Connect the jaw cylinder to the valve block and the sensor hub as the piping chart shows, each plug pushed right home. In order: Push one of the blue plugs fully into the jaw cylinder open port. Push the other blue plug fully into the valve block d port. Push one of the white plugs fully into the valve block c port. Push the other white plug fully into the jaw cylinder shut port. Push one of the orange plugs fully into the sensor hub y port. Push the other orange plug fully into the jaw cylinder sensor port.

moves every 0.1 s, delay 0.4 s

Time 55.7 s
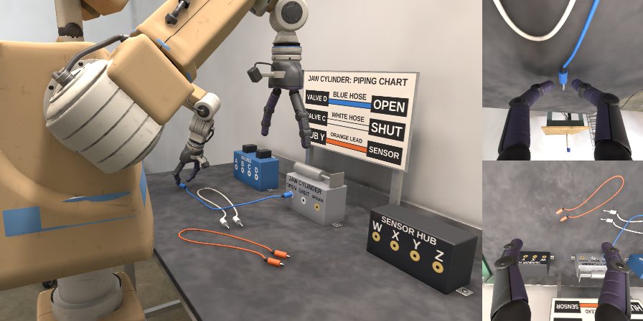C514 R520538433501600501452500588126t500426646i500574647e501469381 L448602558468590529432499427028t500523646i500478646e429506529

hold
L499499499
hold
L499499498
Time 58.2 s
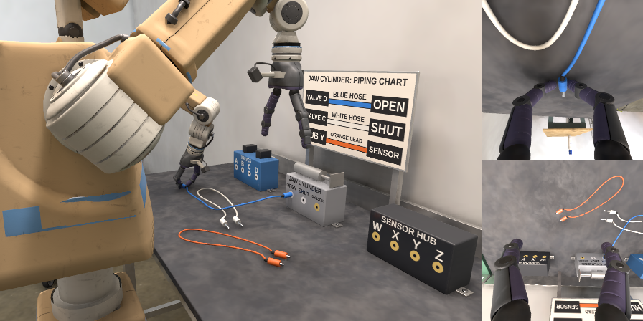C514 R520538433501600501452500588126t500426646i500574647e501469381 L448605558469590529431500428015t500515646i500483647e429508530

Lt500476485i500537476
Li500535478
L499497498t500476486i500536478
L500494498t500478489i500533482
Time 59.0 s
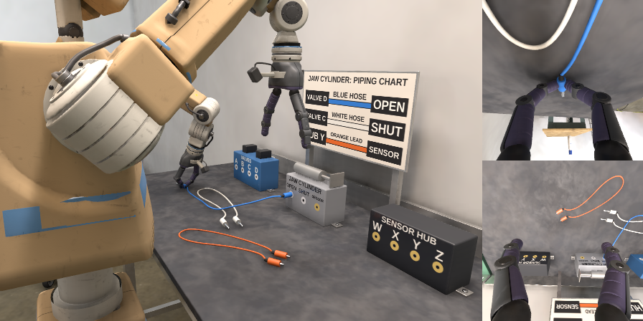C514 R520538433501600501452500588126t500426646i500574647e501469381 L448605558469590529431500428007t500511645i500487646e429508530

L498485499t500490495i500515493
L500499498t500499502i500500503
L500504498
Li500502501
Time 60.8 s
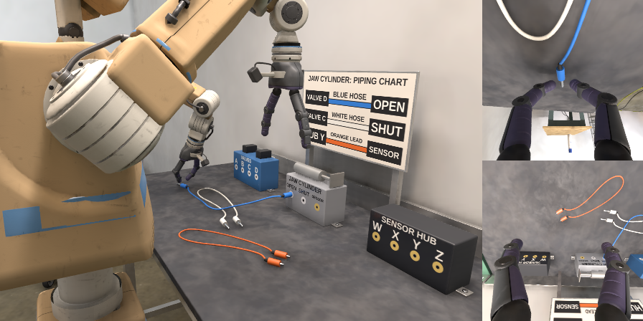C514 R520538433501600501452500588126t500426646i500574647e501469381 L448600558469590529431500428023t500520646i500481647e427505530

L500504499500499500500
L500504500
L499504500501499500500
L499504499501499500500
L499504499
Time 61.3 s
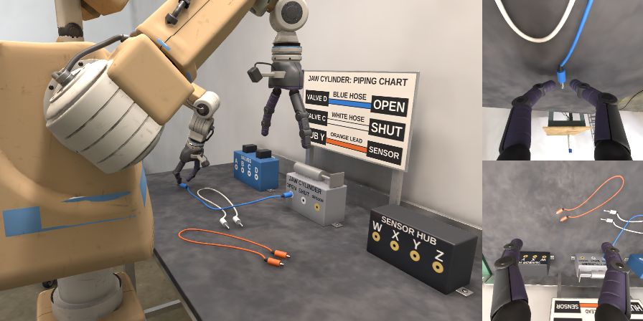C514 R520538433501600501452500588126t500426646i500574647e501469381 L448601558469590529431499428023t500520646i500481647e428506530

L500504500500499500500
L500503500
L500502499
L499501499
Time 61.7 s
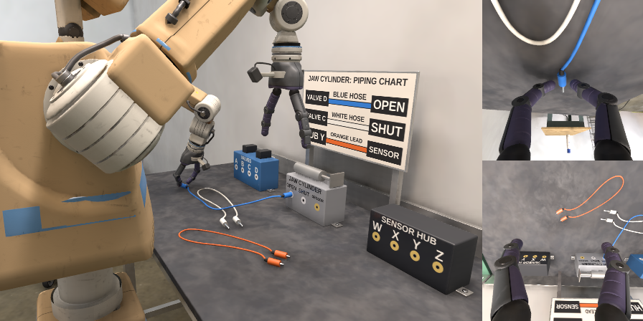C514 R520538433501600501452500588126t500426646i500574647e501469381 L448603558468590529432500427023t500520646i500481647e429508530

hold
hold
L499499499
hold
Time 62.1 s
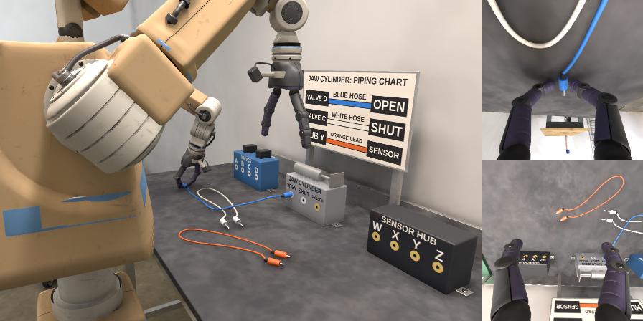C514 R520538433501600501452500588126t500426646i500574647e501469381 L449605559468590529433499426023t500520646i500481647e430509529

L499500498
L499498498
hold
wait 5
L499499499
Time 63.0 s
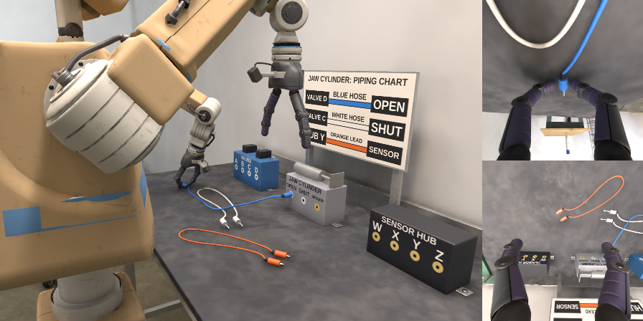C514 R520538433501600501452500588126t500426646i500574647e501469381 L448605559468590529433500426023t500520646i500480647e430509529

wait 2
L499500499
hold
L499499498t500495500i500505500
hold
Lt500495500i500505500
Lt500495500i500505500
Lt500495500i500505500
Lt500497500i500501500
Lt500497498i500506497
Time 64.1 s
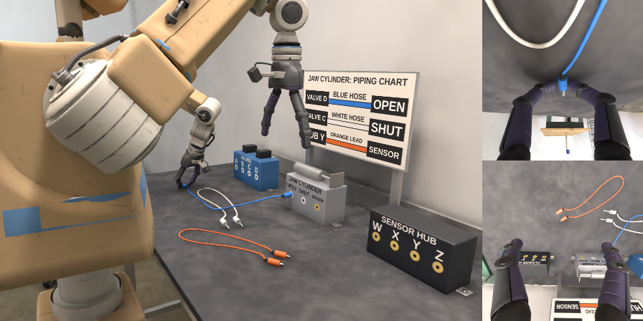C514 R520538433501600501452500588126t500426646i500574647e501469381 L448605559468590529433499426017t500517646i500483647e430509529

Lt500494497i500511496
Lt500491496i500514494
L500499499i500512495
L500498499i500512495
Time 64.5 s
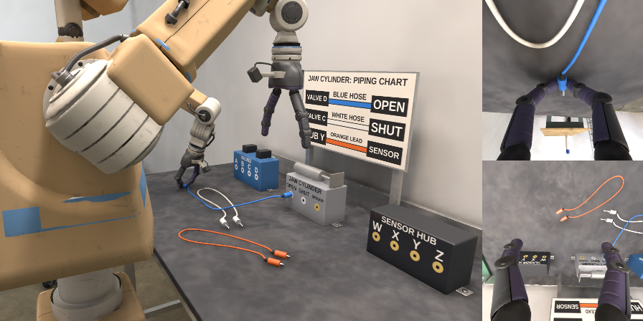C514 R520538433501600501452500588126t500426646i500574647e501469381 L448605559468590529433499426011t500514647i500486647e430509529

L500497499
L499495499t500492497i500510496
L499493498t500495498i500506498
L499492498t500496498i500505498
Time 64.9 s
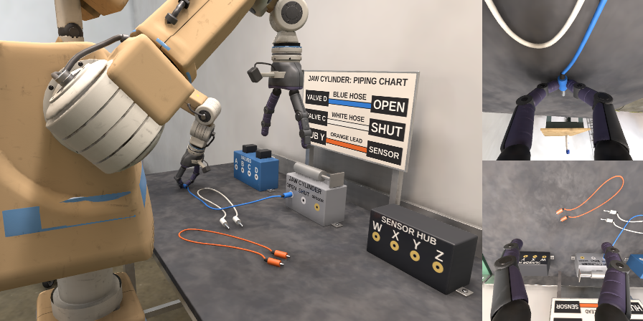C514 R520538433501600501452500588126t500426646i500574647e501469381 L448606559468590529433499426009t500514646i500488646e430510529

L499491498t500496499
L499490498
L499488498
L499488499
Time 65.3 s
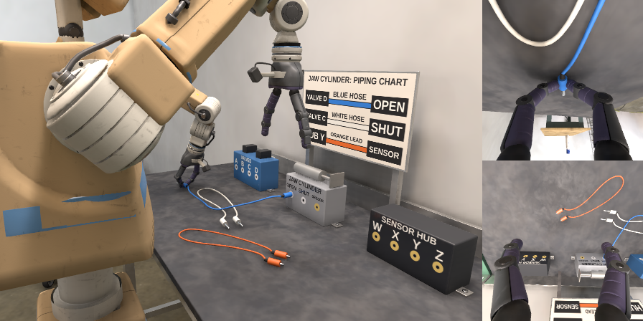C514 R520538433501600501452500588126t500426646i500574647e501469381 L448604559468590529432500426009t500513646i500487646e429509530

L499488499
L500489499
L500491498
L500494498
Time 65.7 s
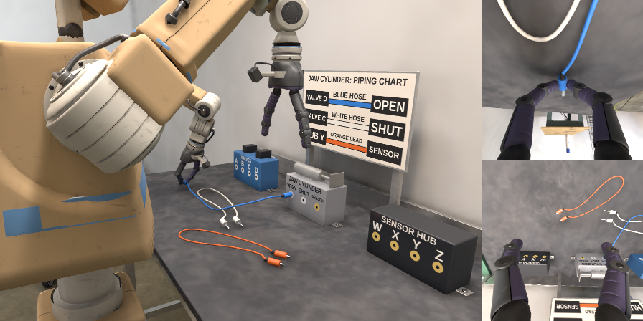C514 R520538433501600501452500588126t500426646i500574647e501469381 L448601559468590529432500426010t500514646i500487646e428507530

hold
hold
hold
L501498497501503500500
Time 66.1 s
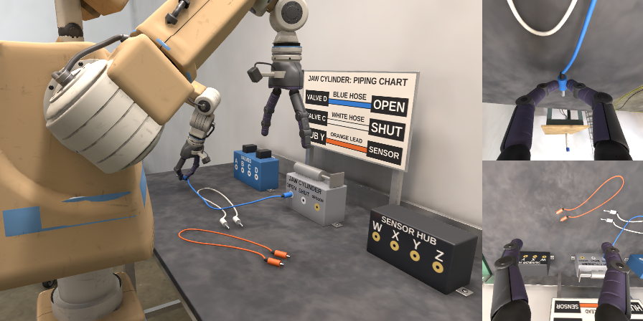C514 R520538433501600501452500588126t500426646i500574647e501469381 L449597559468590529433500426010t500514646i500487646e427505530

L504497495501507500500
L508496493500511500500
L510496492500515500500
L512496491500516500500
L512496492500516500500
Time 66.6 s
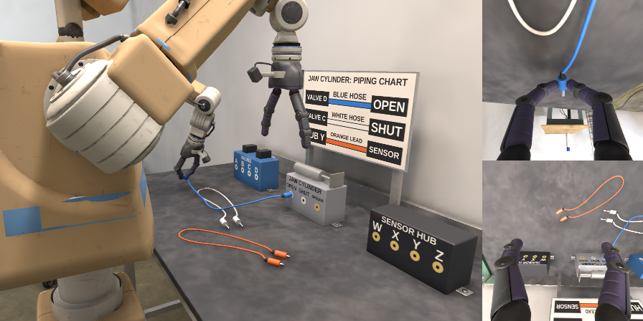C514 R520538433501600501452500588126t500426646i500574647e501469381 L449597559468590530431500427010t500514646i500487646e427504530

L512495492500517500500
L511495492500516500500e503493497
L512496492500516500500
L512496492500516500500
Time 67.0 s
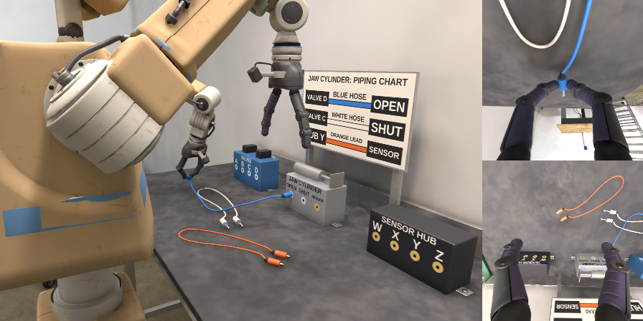C514 R520538433501600501452500588126t500426646i500574647e501469381 L453596556474590535419500441010t500514646i500487646e427503529

L512496493500517500500
L512496493500517500500
L512496493500516500500
L513496493500516500500
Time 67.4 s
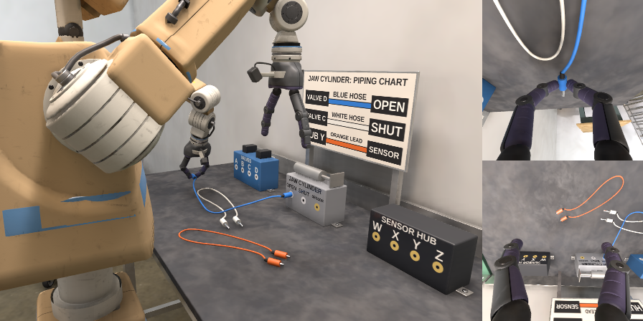C514 R520538433501600501452500588126t500426646i500574647e501469381 L458595553483590540408499461010t500514646i500487646e428500529

L512497494500516500500
L512497494500516499500e496505503
L513498495500516499500
L513498495500516500500e496508504
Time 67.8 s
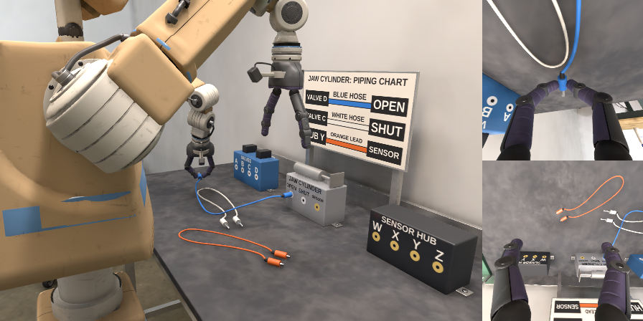C514 R520538433501600501452500588126t500426646i500574647e501469381 L464594551492590543401499484010t500514646i500487646e427499529

L513498495500517500500
L513499494500516500500e496507504
L513499494500517500500
L512498494500516500500e494509504
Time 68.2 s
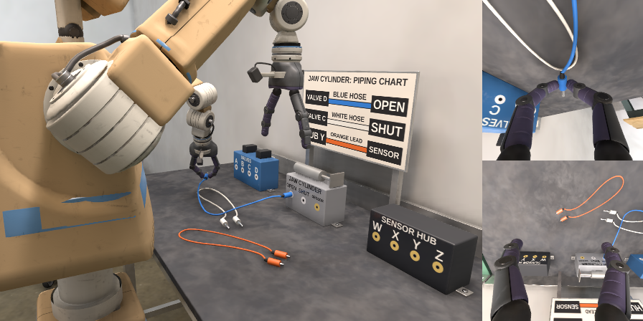C514 R520538433501600501452500588126t500426646i500574647e501469381 L470594549503590544400500507010t500514646i500487646e426499530

L513498494499516500500
L513498495499516500500
L514498495500516500500
L514499495500516500500
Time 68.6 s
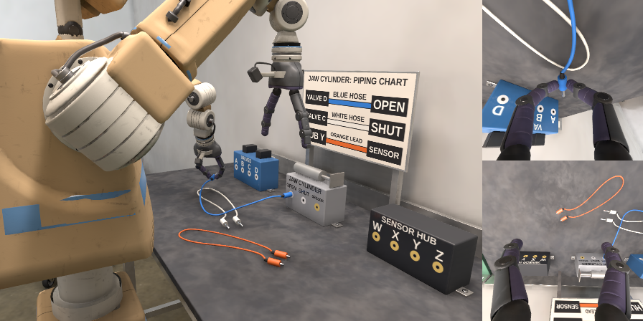C514 R520538433501600501452500588126t500426646i500574647e501469381 L475594547512590542405499530010t500514646i500487646e424501531

L515499496499517500500
L515499497499517500500
L516499498500516500500e499509502
L516498498500516500500
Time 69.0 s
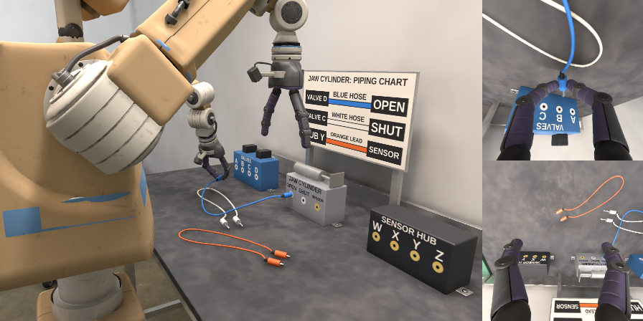C514 R520538433501600501452500588126t500426646i500574647e501469381 L481594545521590537414499551010t500514646i500487646e422503532

L517498500500517500500
L517498501499516500500
L518499502499513500500
L517499503500510500500
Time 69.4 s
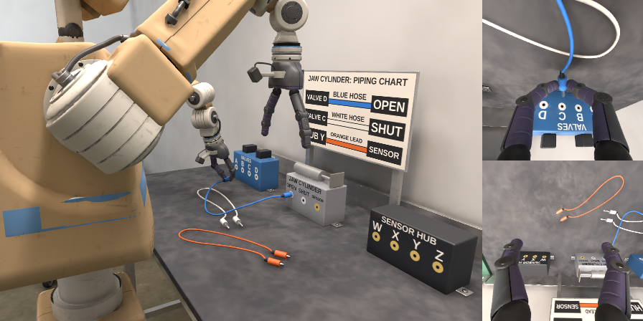C514 R520538433501600501452500588126t500426646i500574647e501469381 L488594543528591531428499570010t500514646i500487646e421505533

L514499503500507500500
L511498503500505499500
L506498501500503499500
hold
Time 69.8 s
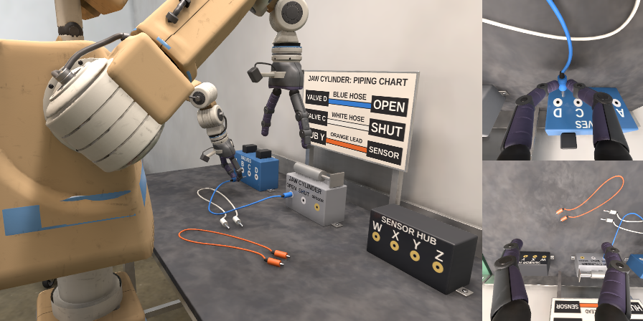C514 R520538433501600501452500588126t500426646i500574647e501469381 L495595544534591523445499584010t500514646i500487646e422506533

hold
hold
L500498499
L501498500500500501500
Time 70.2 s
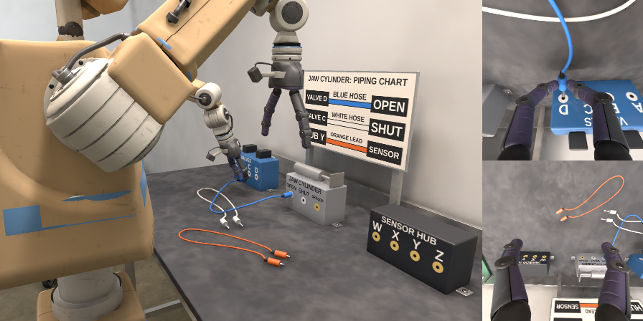C514 R520538433501600501452500588126t500426646i500574647e501469381 L500595545536591520452500588010t500514646i500487646e425507531

L503498500500500502500
L504498501500501502500
L504499500
L504499501499500501500
L503498500499500501500
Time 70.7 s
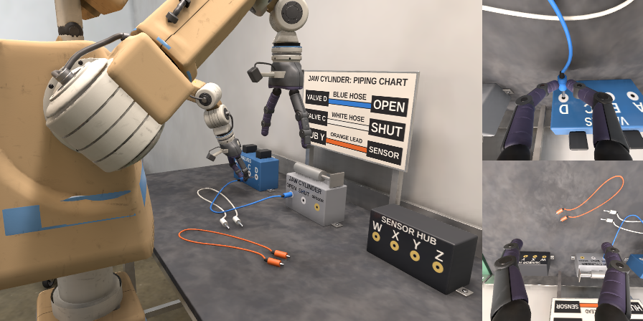C514 R520538433501600501452500588126t500426646i500574647e501469381 L500595546535591520452500588010t500514646i500487646e425507531

L502498499
hold
hold
hold
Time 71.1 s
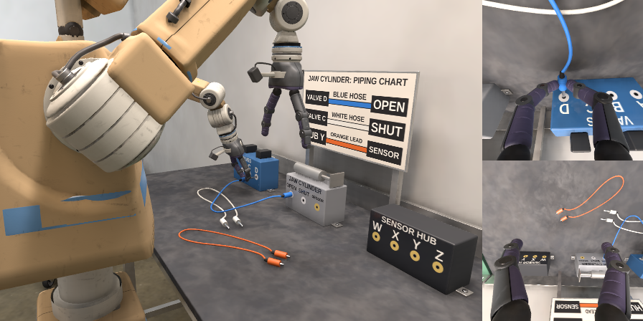C514 R520538433501600501452500588126t500426646i500574647e501469381 L502595547533592519453499588010t500514646i500487646e428508530

L499498499
hold
L499498500
hold
L500498499
L500498499
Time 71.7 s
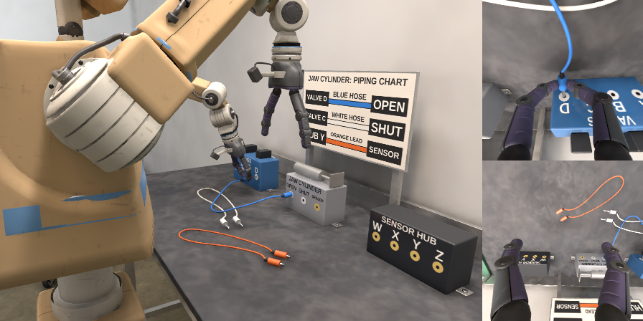C514 R520538433501600501452500588126t500426646i500574647e501469381 L503595547533593518453499588010t500514646i500487646e429508529

L500498499
L500498499
L501498499
L501498500
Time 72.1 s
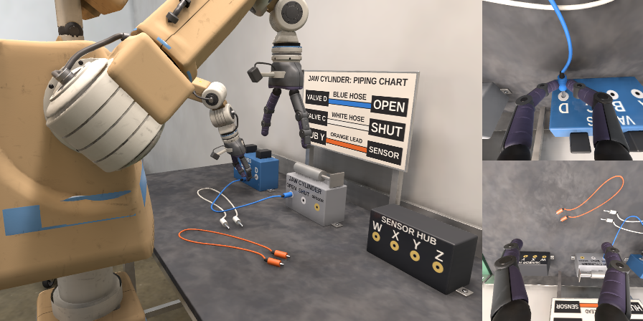C514 R520538433501600501452500588126t500426646i500574647e501469381 L503595547533593518453499588010t500514646i500487646e429508529

L501498500
L501498499t500495498i500505499
L502498499
hold
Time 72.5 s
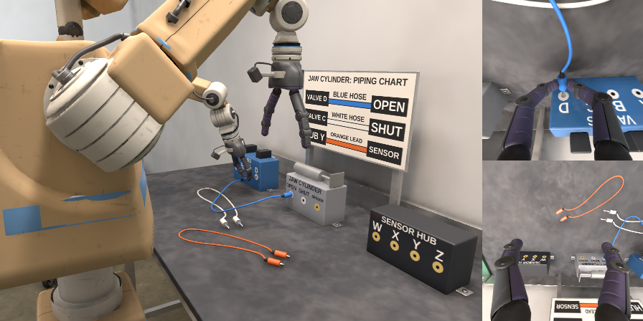C514 R520538433501600501452500588126t500426646i500574647e501469381 L503595547533593518453499588010t500514646i500487646e430508529

L501498500
L501498500
hold
Li500507497
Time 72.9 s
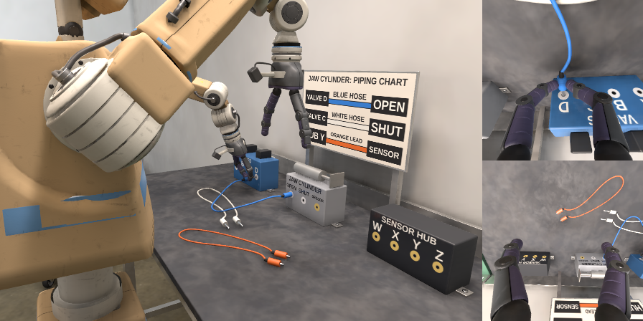C514 R520538433501600501452500588126t500426646i500574647e501469381 L504595548533593518453499588010t500513646i500486647e431508529

Lt500495498i500508497
Lt500494497i500509496
Lt500493497i500510496
L500499499t500487494i500519491
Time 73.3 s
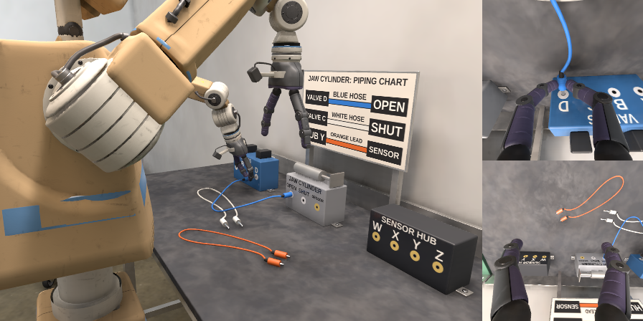C514 R520538433501600501452500588126t500426646i500574647e501469381 L505595548533593518453499588010t500513646i500486647e431508528

Lt500480489i500530483
L501498499t500476487i500535479
L501498500
L502498500
L503499500
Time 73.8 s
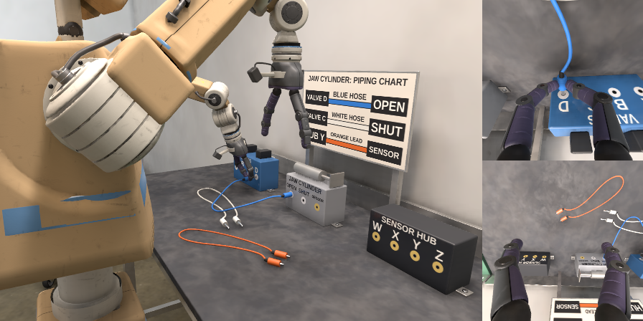C514 R520538433501600501452500588126t500426646i500574647e501469381 L505595548533593518453499588008t500512645i500487646e431508528

L504499500
L505498501
L506498501
L506498501
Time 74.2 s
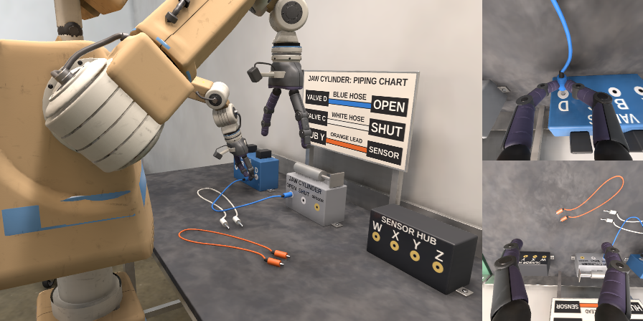C514 R520538433501600501452500588126t500426646i500574647e501469381 L505595548533593518453499588006t500511645i500488646e432508528

L504498501
L504499501
L505499501
L506499502
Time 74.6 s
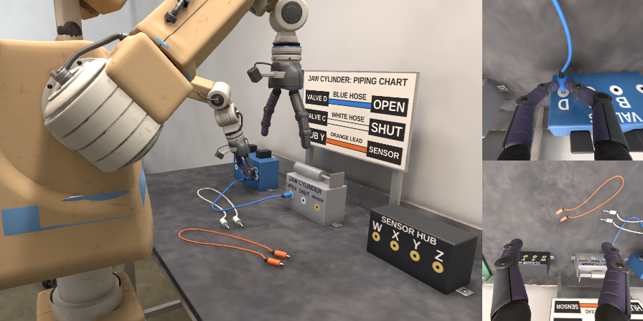C514 R520538433501600501452500588126t500426646i500574647e501469381 L506595549532593518453499588006t500511645i500488646e433509527

L507499502
L507499502
L508499503
L507499503
